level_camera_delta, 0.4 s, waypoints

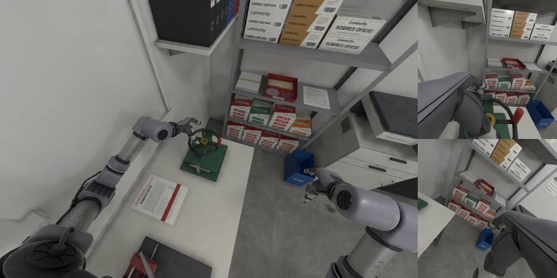R 370 528 149, 0 100 0, 47 0 88, 96, tips 15 -12 123, 26 105 124, 5 106 125, -16 106 122, -40 102 103. L -53 562 419, 65 76 -4, -6 0 -100, 96, tips 15 12 123, 26 -105 124, 5 -106 126, -11 -40 66, -27 -37 60. Base. Camera 908, 0 83 56, 100 0 0

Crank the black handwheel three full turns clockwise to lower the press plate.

done
